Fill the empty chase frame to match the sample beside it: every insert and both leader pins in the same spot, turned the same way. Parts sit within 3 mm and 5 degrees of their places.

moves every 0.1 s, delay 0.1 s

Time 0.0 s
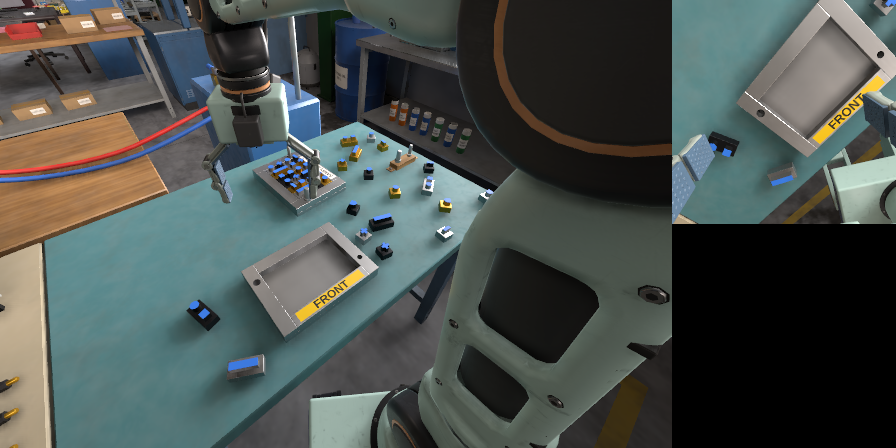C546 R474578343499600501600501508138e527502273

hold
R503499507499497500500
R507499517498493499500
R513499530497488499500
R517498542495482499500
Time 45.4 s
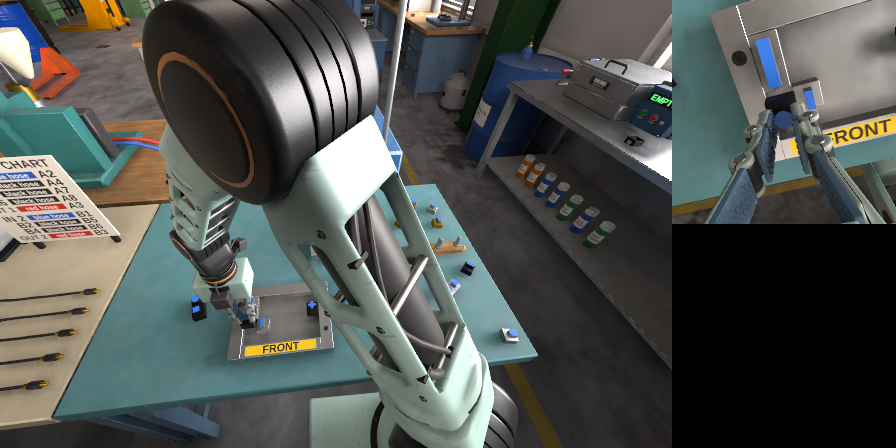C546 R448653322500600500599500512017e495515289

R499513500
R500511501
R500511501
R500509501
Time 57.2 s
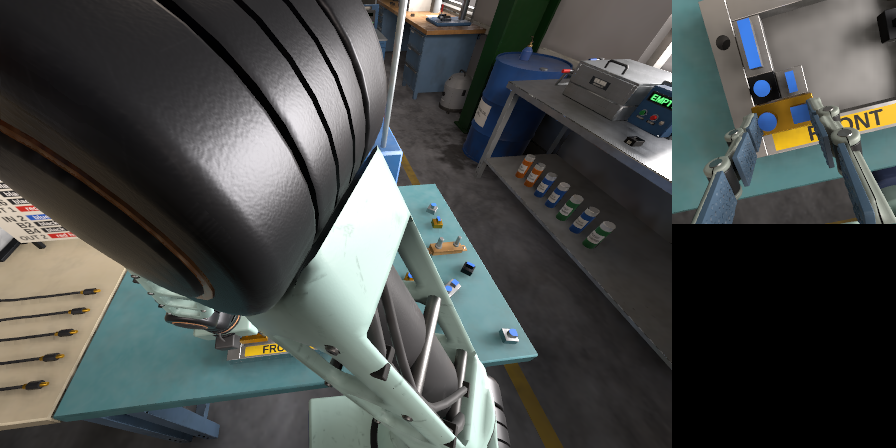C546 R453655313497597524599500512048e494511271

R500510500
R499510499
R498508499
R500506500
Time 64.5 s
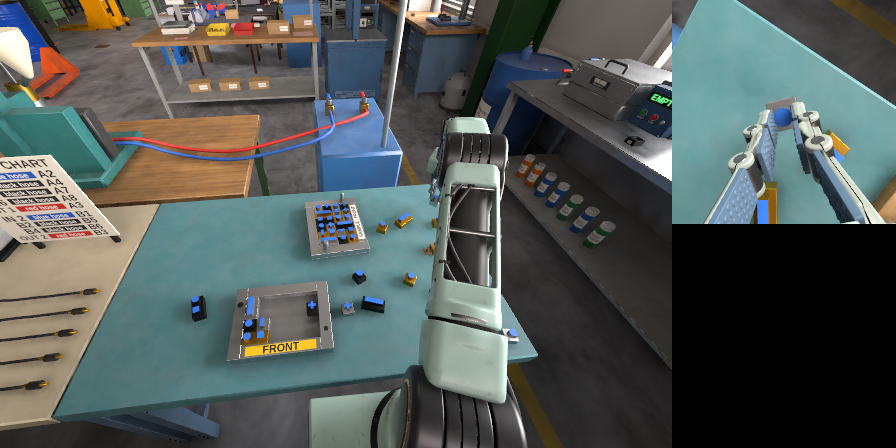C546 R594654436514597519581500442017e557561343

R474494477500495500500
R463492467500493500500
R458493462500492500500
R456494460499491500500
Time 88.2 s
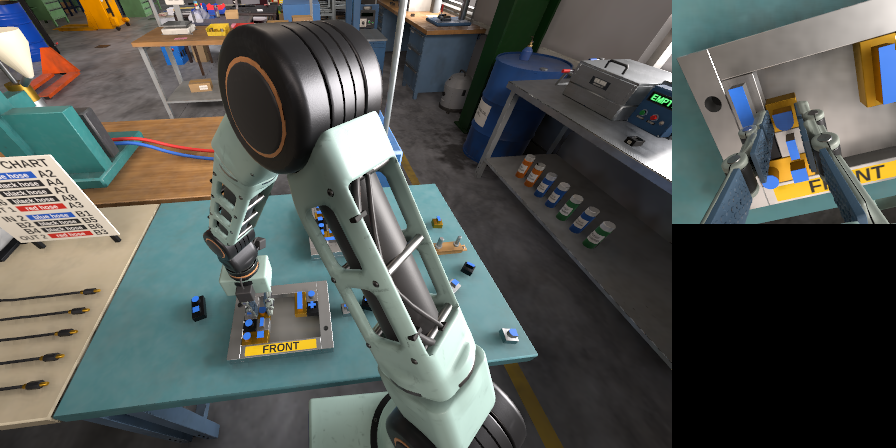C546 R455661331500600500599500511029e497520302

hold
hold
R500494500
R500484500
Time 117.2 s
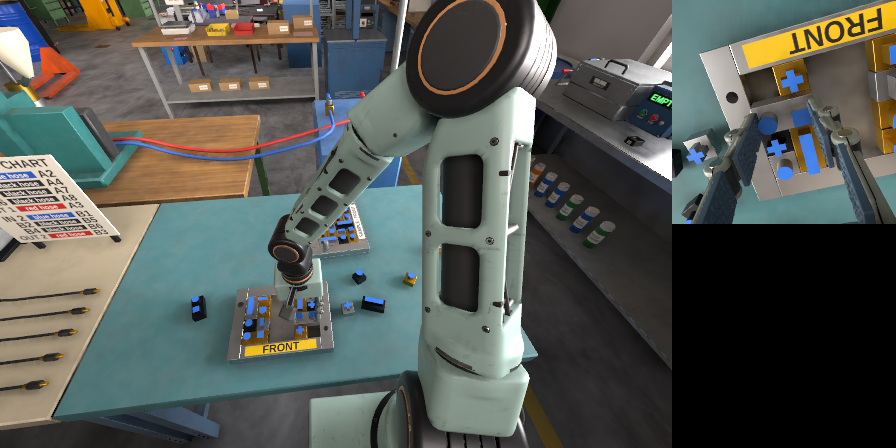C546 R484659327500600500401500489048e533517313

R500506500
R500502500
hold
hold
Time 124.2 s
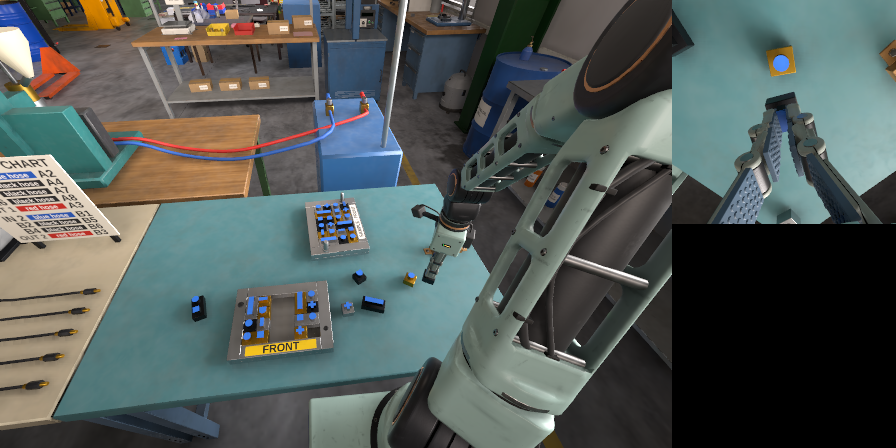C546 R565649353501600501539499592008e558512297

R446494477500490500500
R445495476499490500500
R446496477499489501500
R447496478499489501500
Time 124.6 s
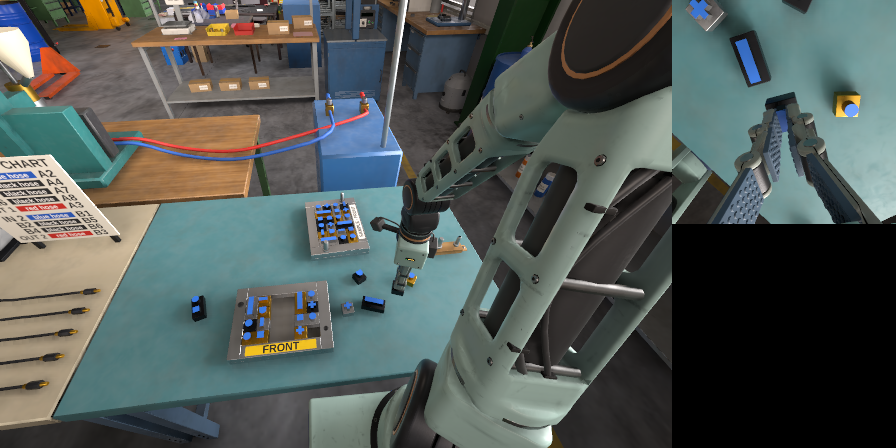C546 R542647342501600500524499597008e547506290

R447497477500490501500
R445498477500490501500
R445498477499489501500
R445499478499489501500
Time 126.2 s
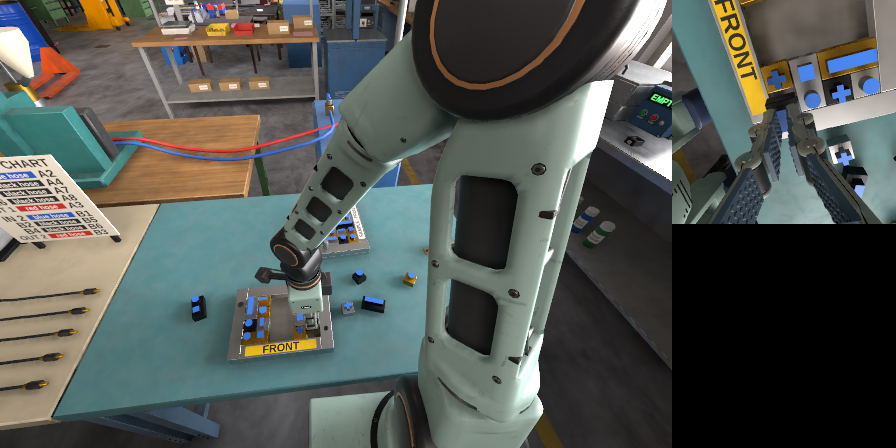C546 R489651319500600500489500599008e529507294

R501513500
R501515501
R500513500
R500512500
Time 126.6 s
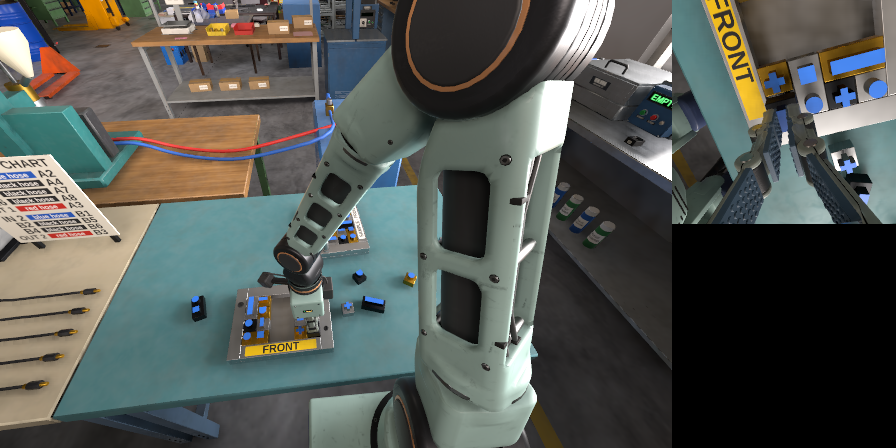C546 R489656320500600500489500599008e527509298

R501511500
R501509500
R500506500
R500503500
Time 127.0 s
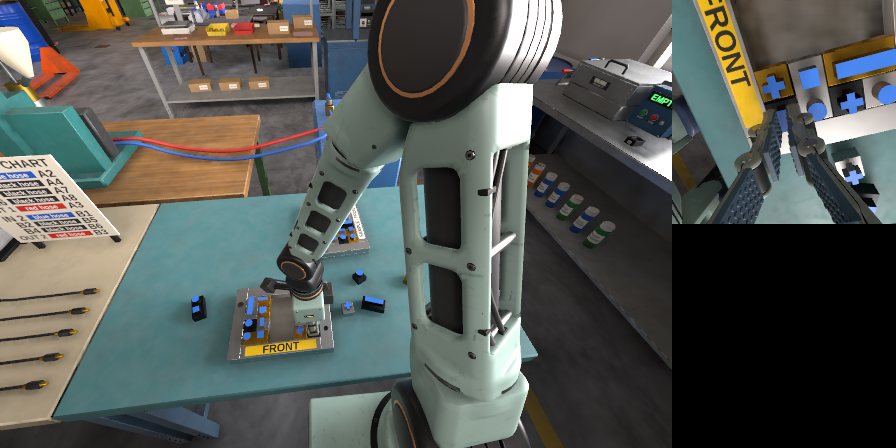C546 R489661319500600500489500599008e524512302

hold
hold
R500501500500500500515
R500501500500500500510
hold
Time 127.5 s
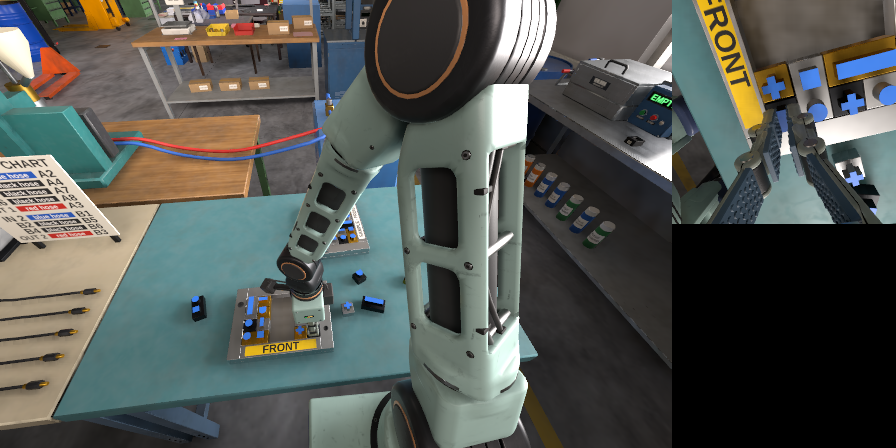C546 R489661320500600500489500599011e523512303

hold
R500494500
R500484500
R504479506500504500500
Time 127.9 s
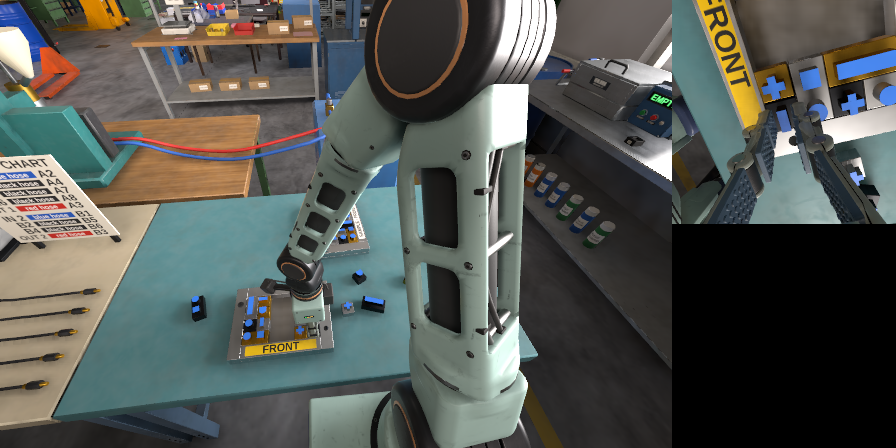C546 R489660319500600500489500599018e524512302

R511481515500511500500
R518486527500518500500
R524490536500525500500
R529493542500529500500
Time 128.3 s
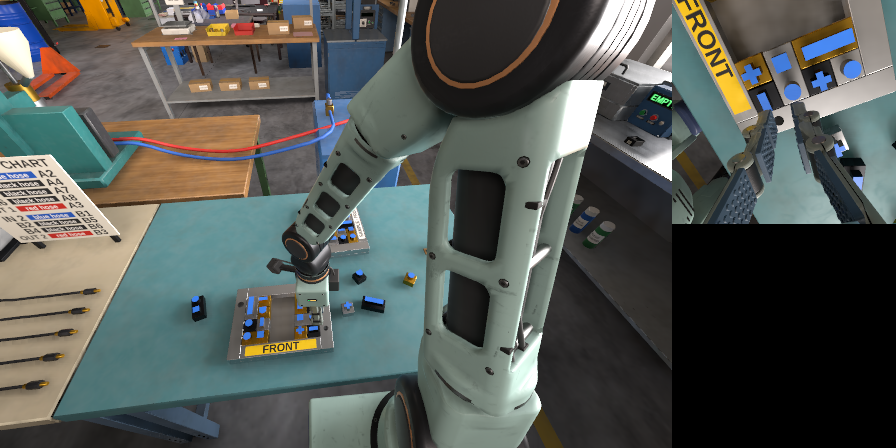C546 R493652326500600500504500600018e530508297

R530495544500530500500
R530497545500531499500
R530500544500531499500
R529502543501529499500
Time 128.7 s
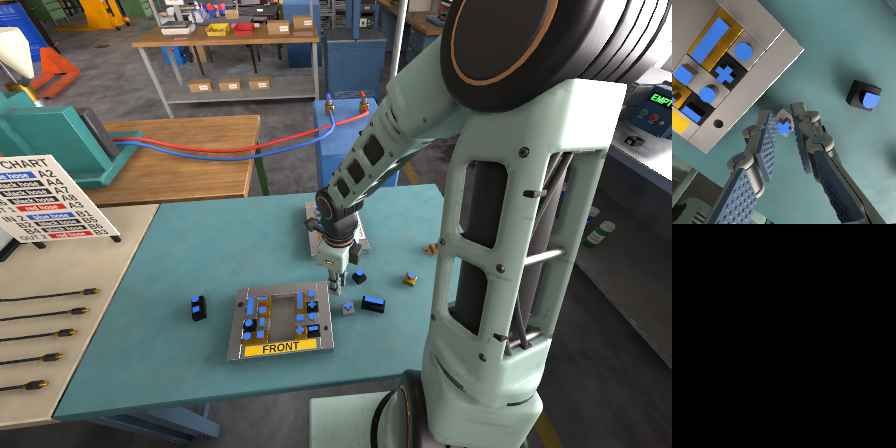C546 R506650345499600499547501588018e535510301

R527504539501526499500
R522507532501522499500
R515510523501516500500
R509511514501510500500
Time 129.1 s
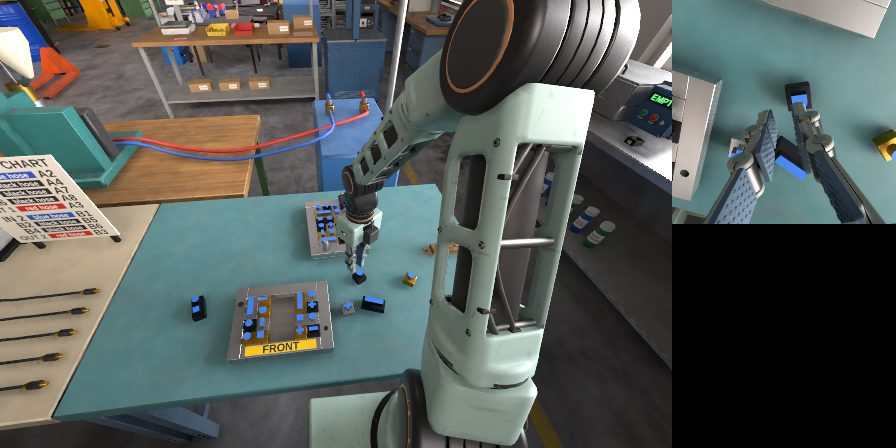C546 R518652362500600499578501563018e538515309

R504511506
R500508501
hold
hold
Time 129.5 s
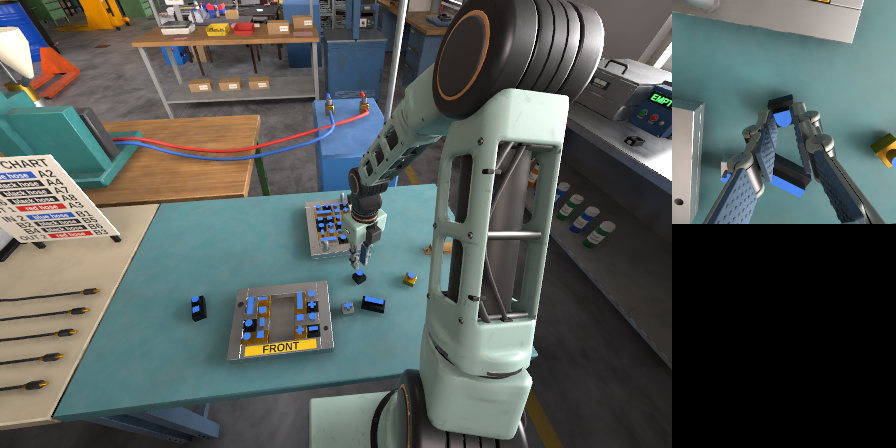C546 R520656365500600500583500555018e539518314

hold
R500500500500500500514
hold
hold
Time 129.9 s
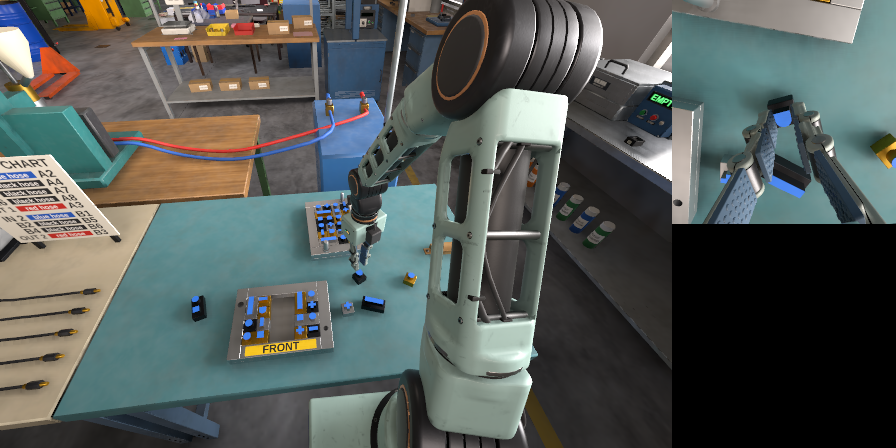C546 R520656365500600500583500556019e539518313

hold
R500505497
R502513492
R502518491
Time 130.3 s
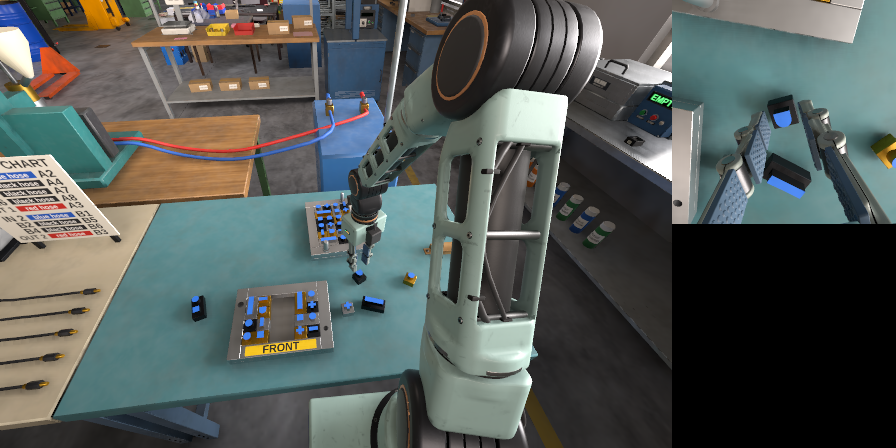C546 R520657365500600500583500555032e539518314

R501517494
R501511497
R501505499
hold
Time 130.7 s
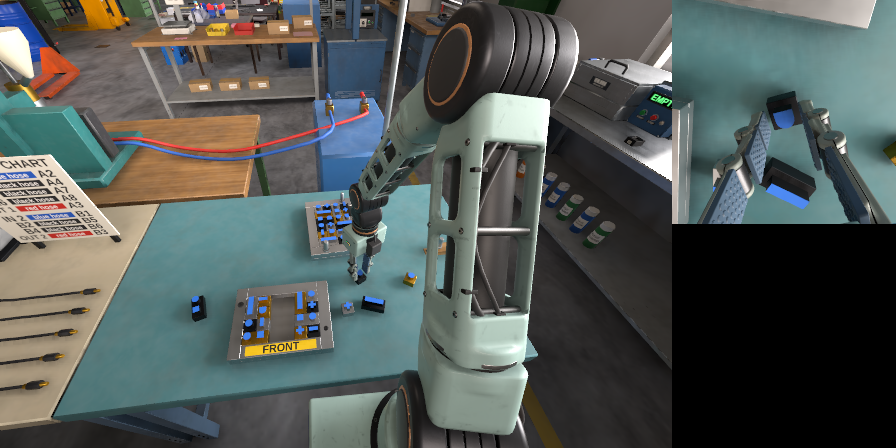C546 R521664362500600500583500556032e538520317

hold
hold
R500499500500500500476
hold
R500500500
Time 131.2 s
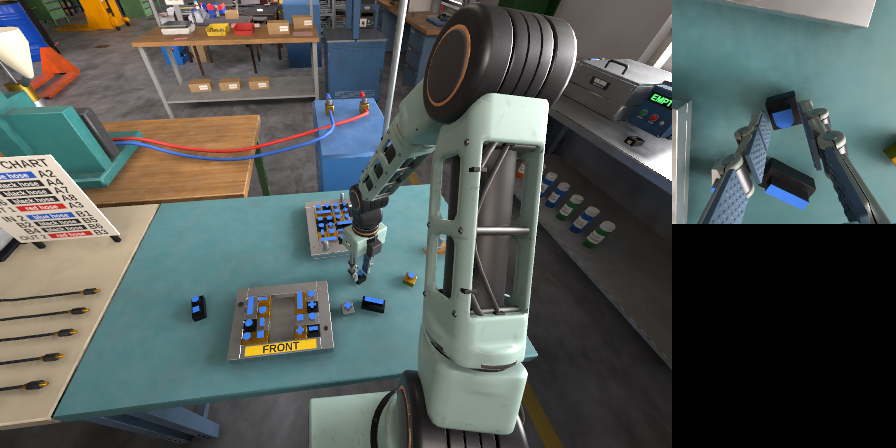C546 R521664362500600500583500556029e538520317

hold
hold
hold
R500491500
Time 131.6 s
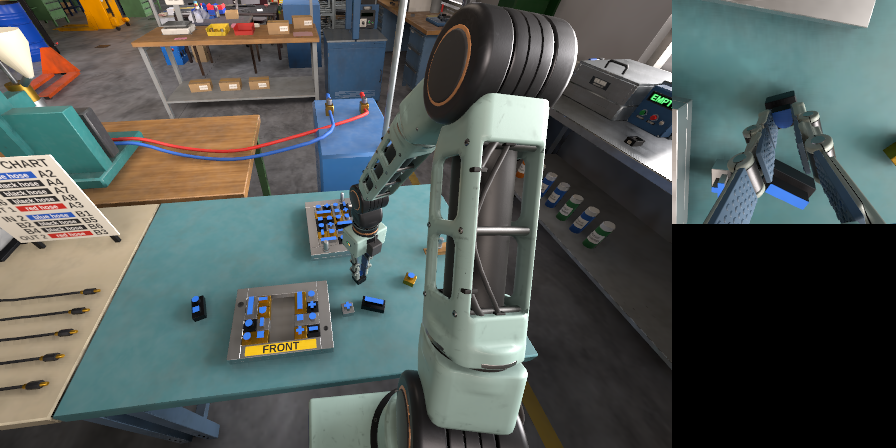C546 R521664362500600500583500555017e538520317

R500473501
R500469500
R500482500
hold
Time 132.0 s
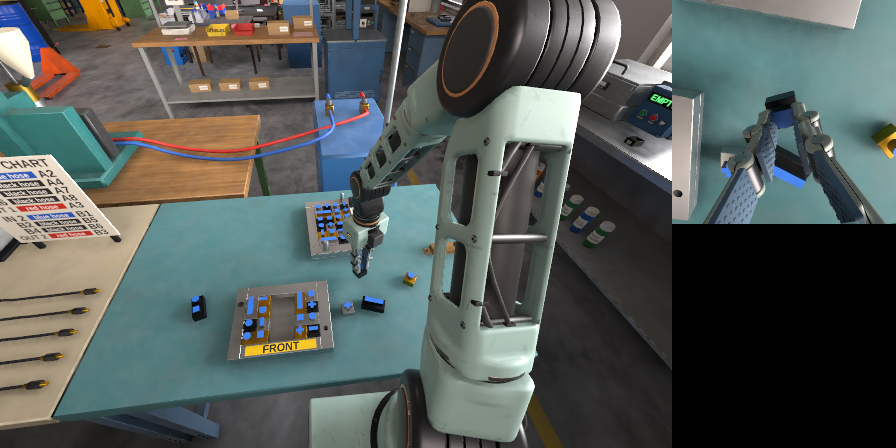C546 R521654362500600500583500555017e539516311

R500500501
hold
R493497496500496500500
R481493489500488500500
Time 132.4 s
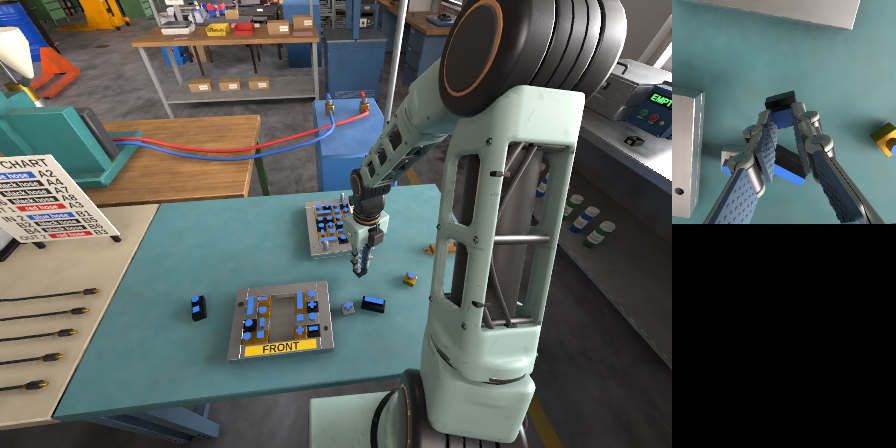C546 R520654362499600500582501557017e539516310

R469489482500481499500
R460487477500475500500
R454487474500471500500
R454488473500470500500
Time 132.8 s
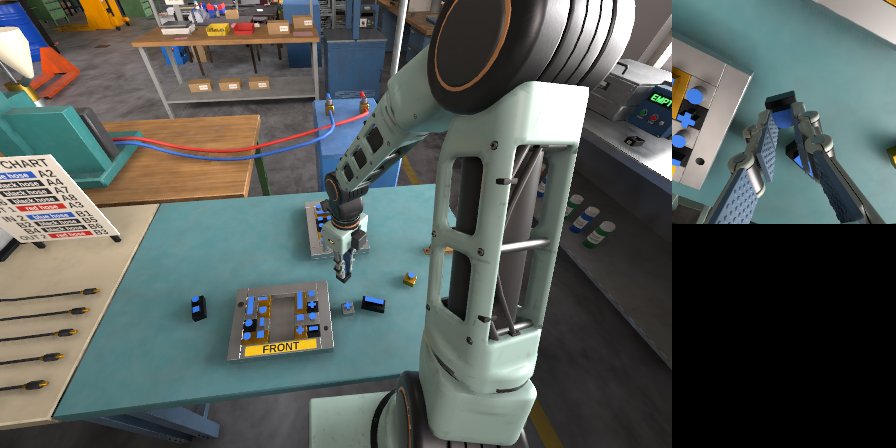C546 R506650354500600500561500579017e535513306

R454491473499471501500
R452493473499470501500
R454496474499471501500
R457499476499473500500
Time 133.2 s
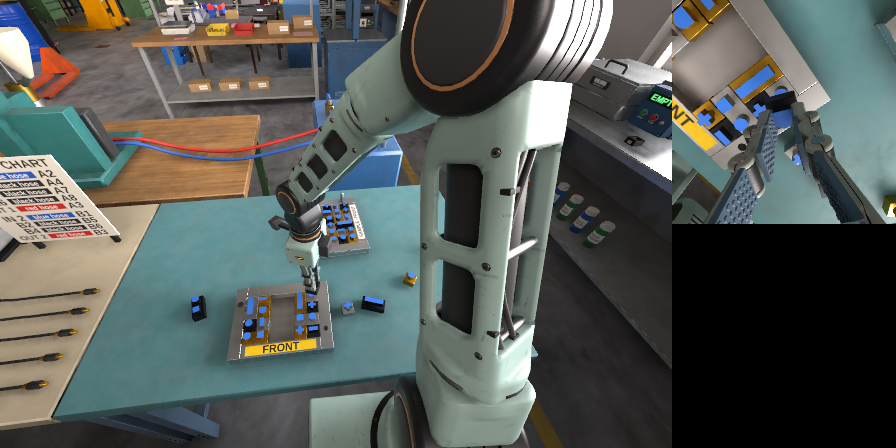C546 R486646342500600500521500598017e529511302

R464503479500477501500
R474507485500484501500e491506510
R485510490500490501500
R494510497
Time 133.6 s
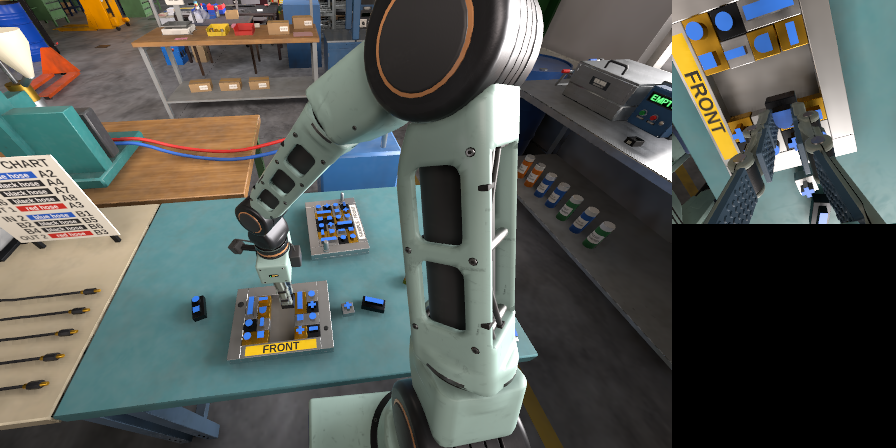C546 R472648334500600500490500600017e523513305

R499508499
hold
hold
hold
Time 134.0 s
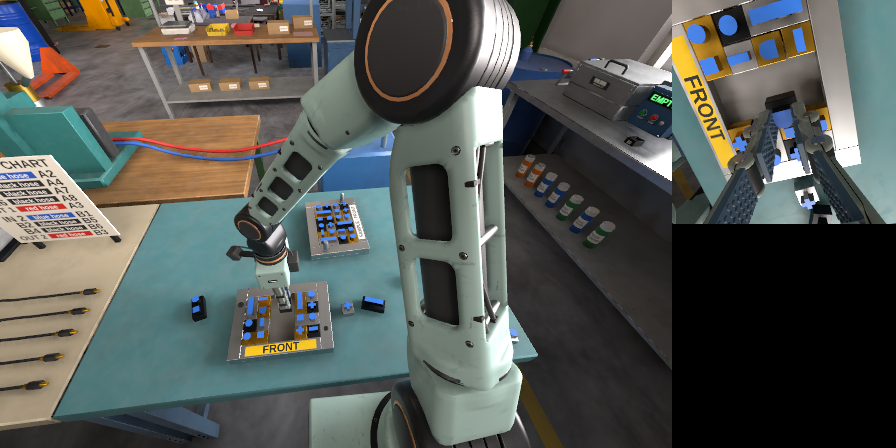C546 R471651333500600500489500599017e522515307

R501506501
R501513501
R501515500
R501512500
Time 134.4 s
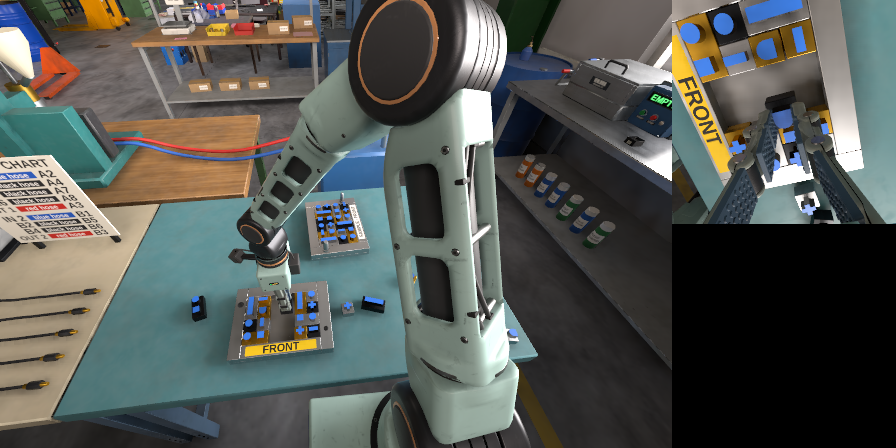C546 R471655333500600500489500599017e521516309

R501511500
R501511500
R501509500
R501507500
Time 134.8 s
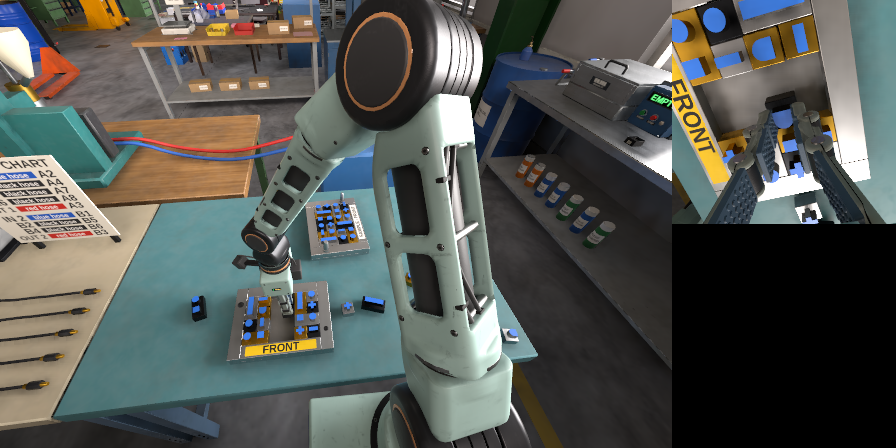C546 R472660333500600500489500599017e518518312

hold
hold
R500502500500501500517
hold
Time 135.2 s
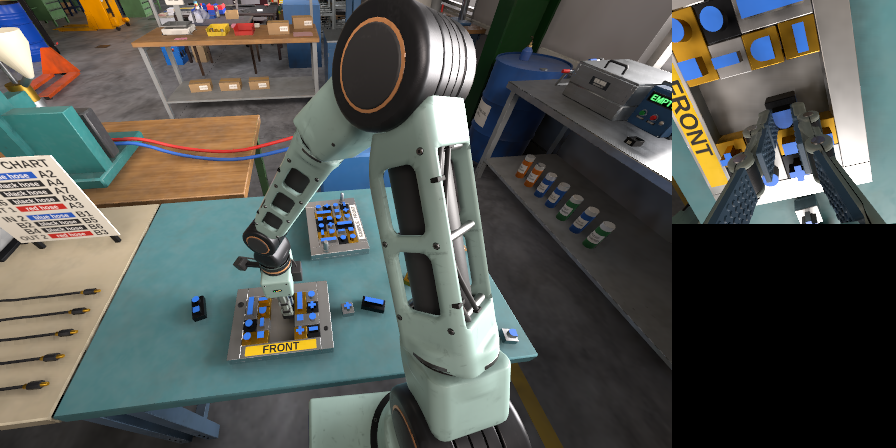C546 R472661334500600500489500599017e517519313

hold
hold
R500498500
R500489500
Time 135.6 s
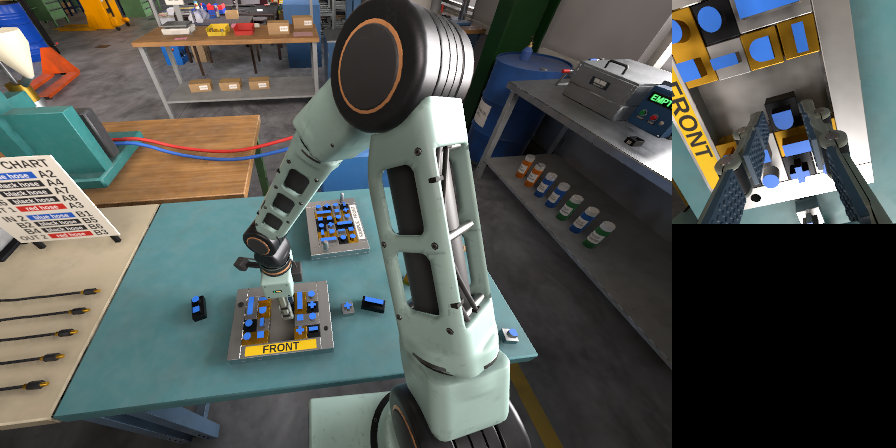C546 R472661334500600500490500599034e517519313

R503480500
R514479500500499500500
R527482502499498500500
R541488503499497500500
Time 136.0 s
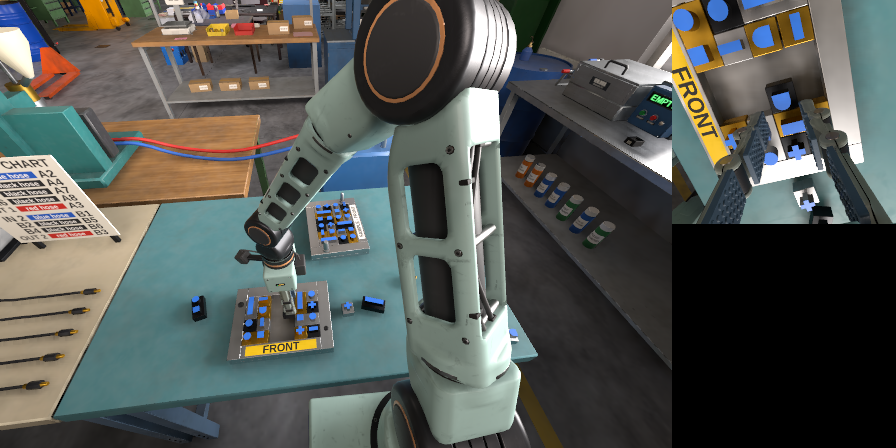C546 R476654334500600501488499599034e522515308

R550493503500496500500
R550497503500496500500
R546501503499497499500
R536507503499498499500
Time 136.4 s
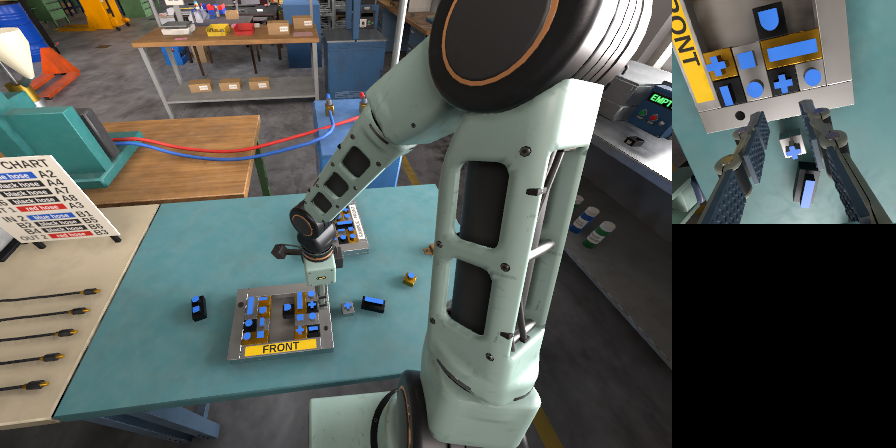C546 R496651335499600500483499599034e534510301

R525510502
R512511501
R504510500
R500506499
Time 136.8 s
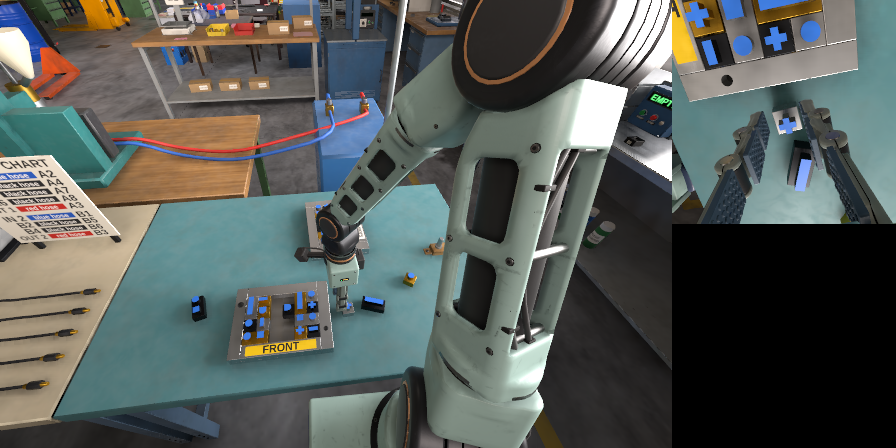C546 R505655336500600500482500598034e538511302

hold
hold
hold
R510510501500499500500
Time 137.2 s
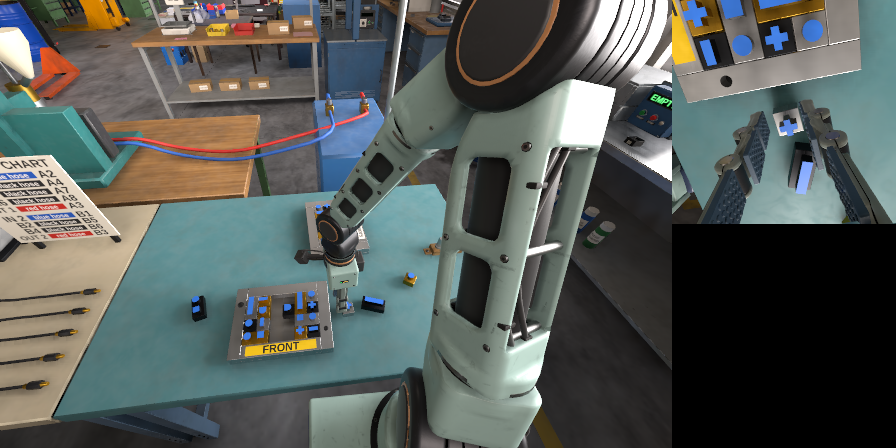C546 R505656336500600500482500598034e538512303

R519518502
R516519502
R507514501
R501508499
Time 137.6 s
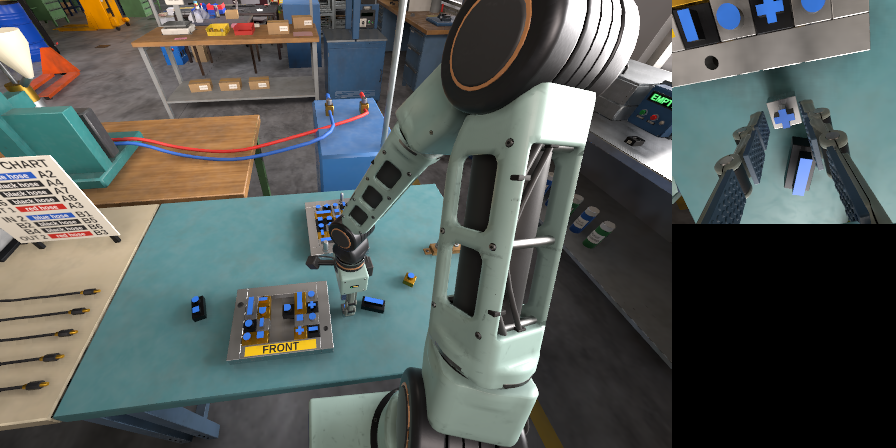C546 R511663336500600499481501598034e539514308

R500502500
hold
hold
R500500500500500500475
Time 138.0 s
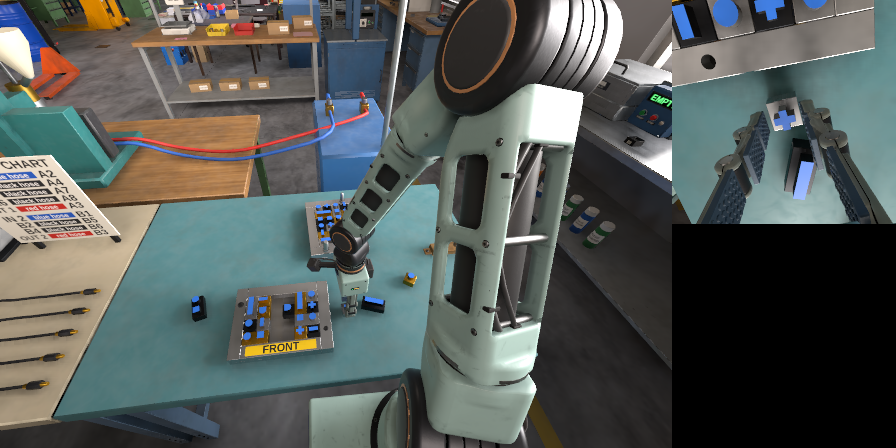C546 R511664336500600500481500598034e538515310

hold
hold
hold
hold
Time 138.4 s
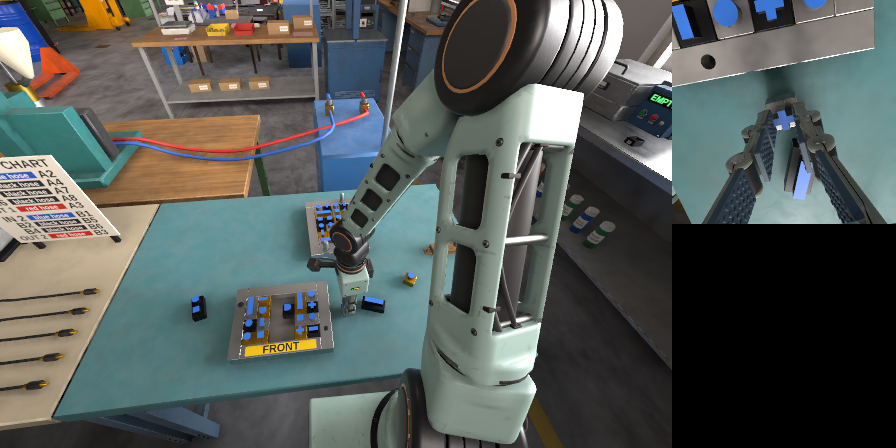C546 R511664336500600500481500598020e538515310

hold
R500497500
R500482500
R500468500
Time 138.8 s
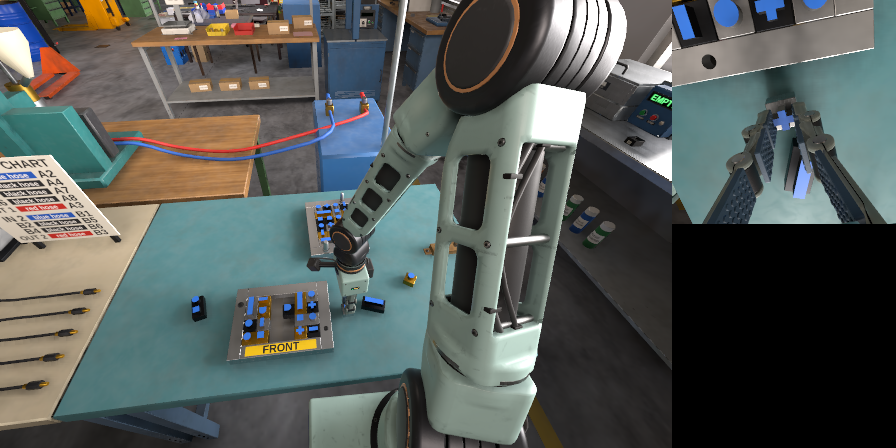C546 R511663336500600500481500598019e538515309

R500473500
hold
hold
hold
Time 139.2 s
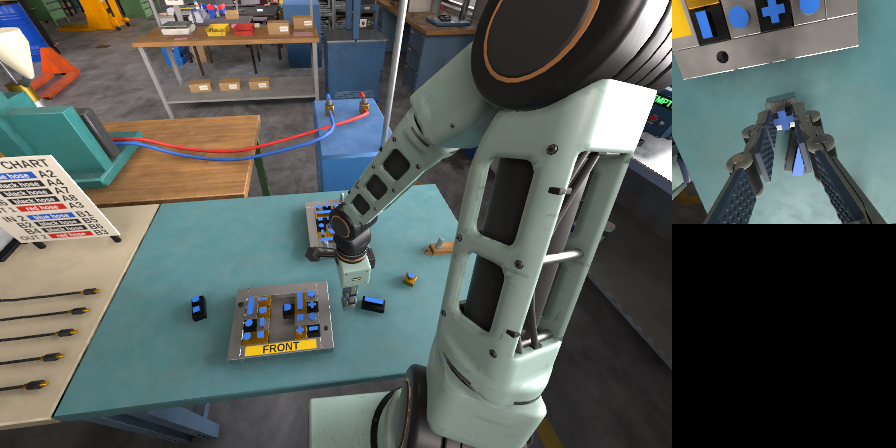C546 R511655336500600500481500598019e541510300

R486492499
R471485498501501500500
R457482497501502499500
R448484495500503500500
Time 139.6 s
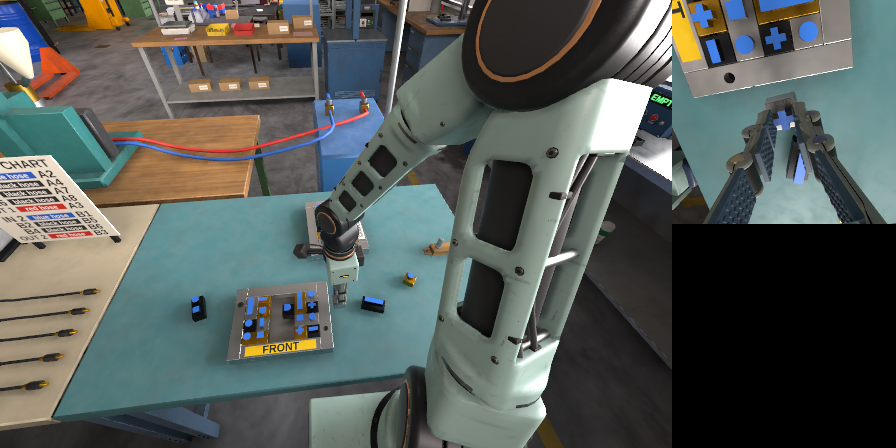C546 R503651336500600501482500598019e538509299

R444487496
R442491496500502501500
R443495495500503501500
R450500495500503501500
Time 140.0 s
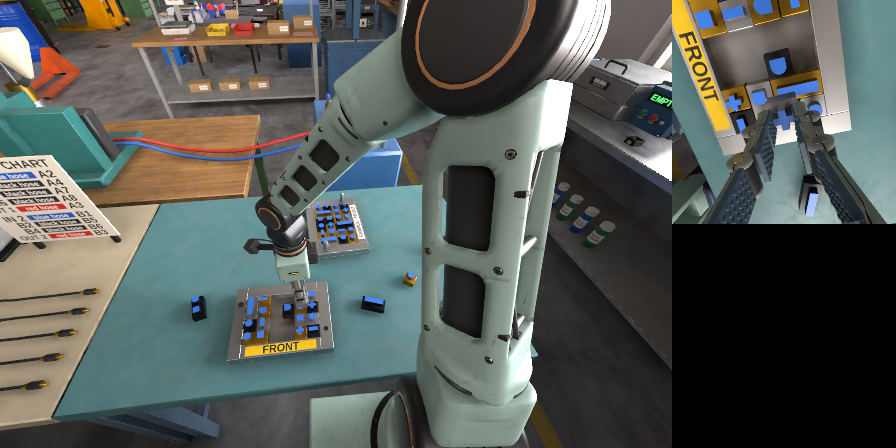C546 R479646334501600500486500599019e529510301

R461505497500502501500
R474509498
R487510499
R496509500
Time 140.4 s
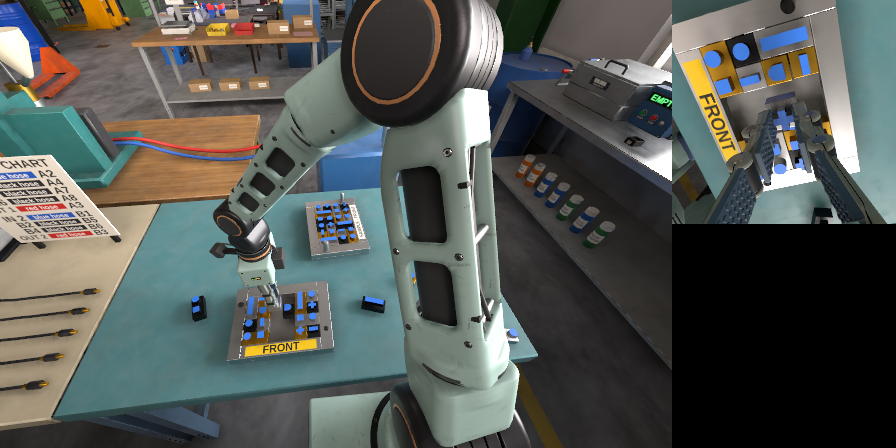C546 R463648332501600500488500599019e519515306

R500506500
R501504500
hold
hold
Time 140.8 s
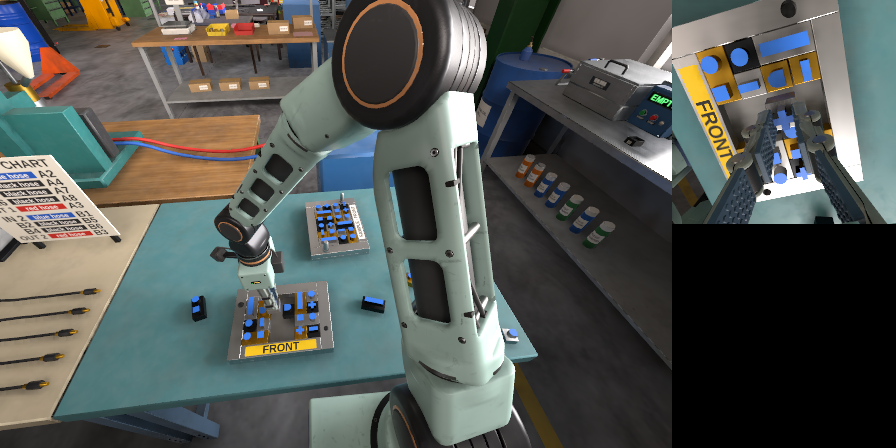C546 R463651332500600500488500599019e517516308

hold
R500506501500501500500
R500513501e497508510
R500515501
R500512500
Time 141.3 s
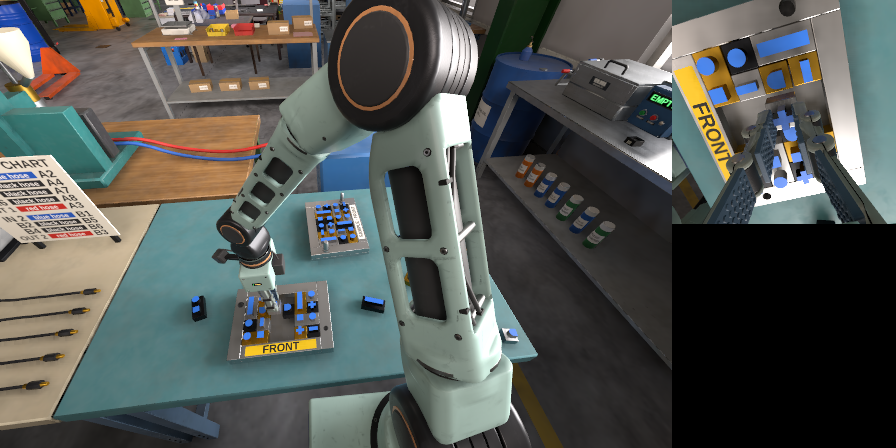C546 R463654332500600500489500599019e517518311

R500511499
R500511500
R500510500
R501507500
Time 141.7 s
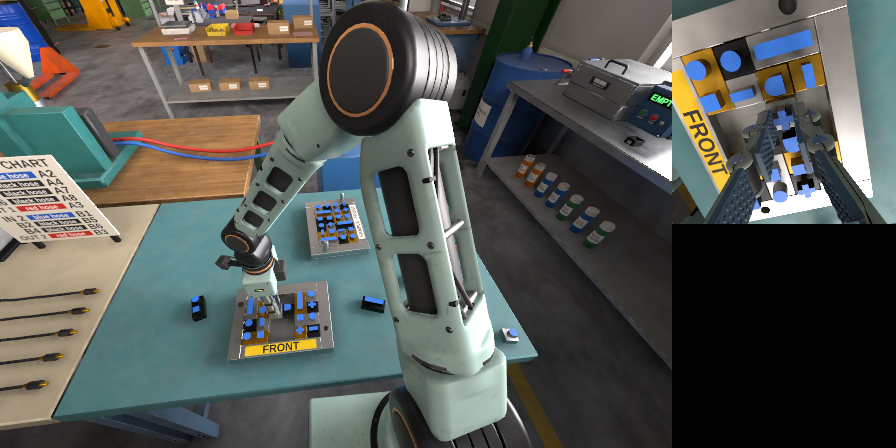C546 R463659333500600500489500599019e514521313

hold
R500501500
hold
hold
R500502500500500500515
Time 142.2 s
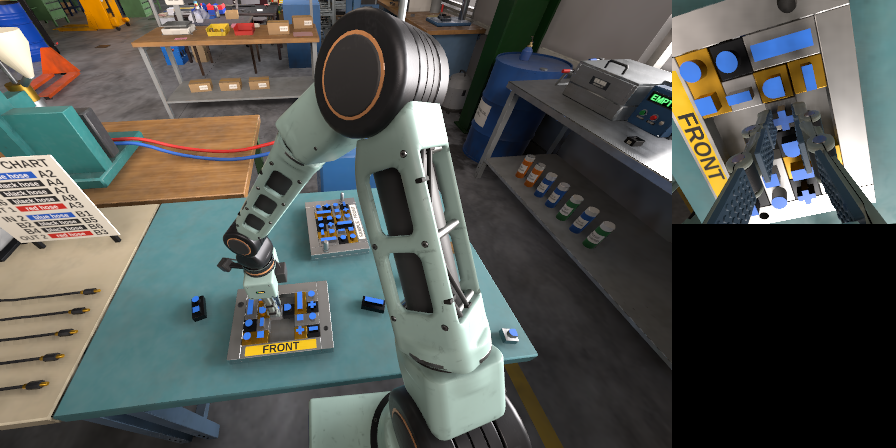C546 R463661333500600500489500599019e513522314

R500502500500500500508
hold
hold
R500494500
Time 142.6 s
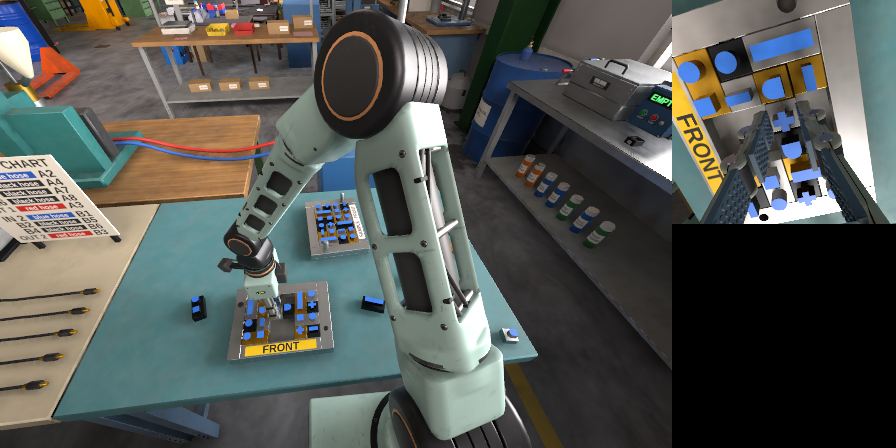C546 R463661333500600500489500599027e513522315

R500483500
R508478501500501500500
R523480503500504500500
R537485505500506500500
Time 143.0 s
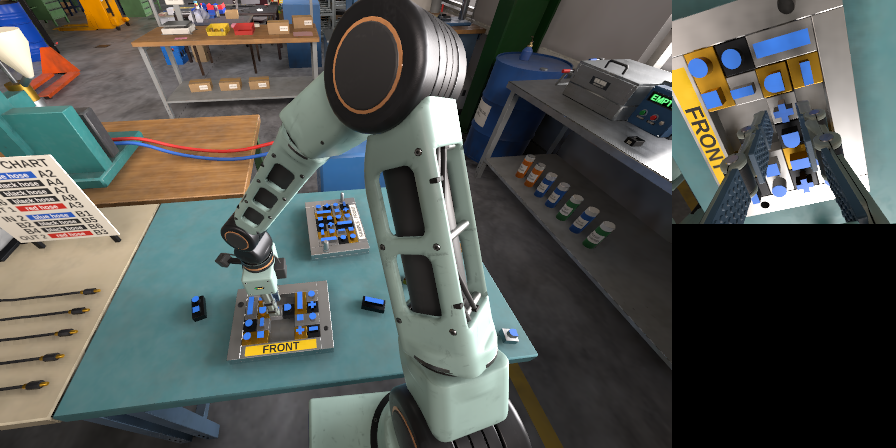C546 R465656333500600500490500599027e517518311

R550489508500508500500
R556493508499509500500
R559495509499509500500
R560497509500509499500
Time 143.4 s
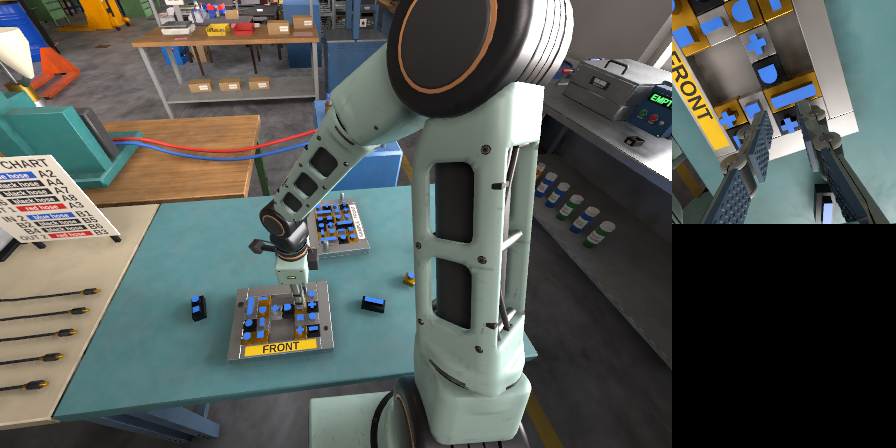C546 R484651336499600500501500600027e529512304

R559500508500509499500
R556502508500509499500
R553504508500509499500
R546507506500507499500
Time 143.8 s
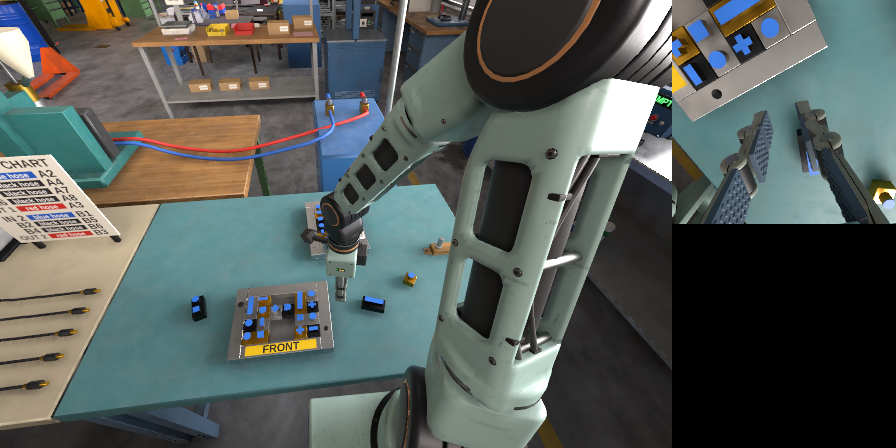C546 R510650340499600500514500599027e539509298

R534510505500505500500
R520511503500503499500
R508511501
R501508500
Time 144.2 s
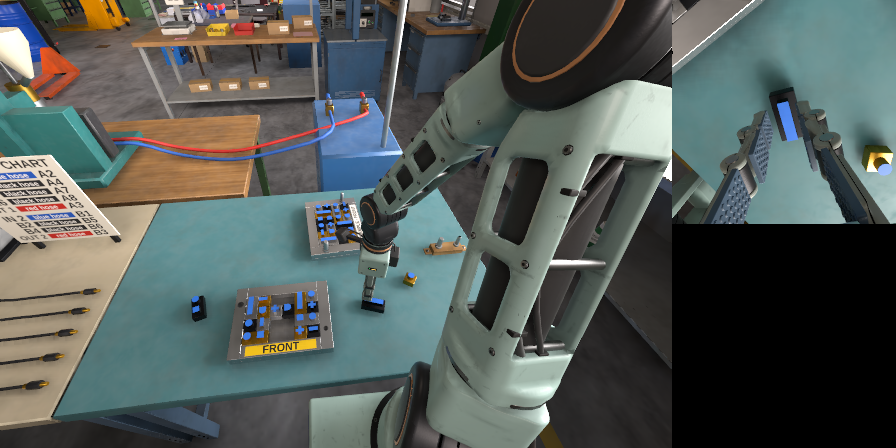C546 R525654342499600500523500597027e545510299

hold
R500500500500500500500
hold
hold
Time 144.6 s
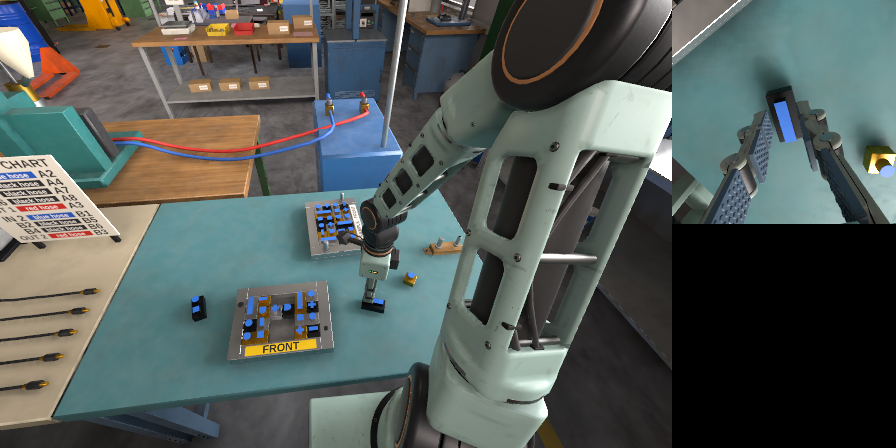C546 R526656342500600500523500597027e545511301

R506509497
R512518495
R510519496
R505514498500501500500
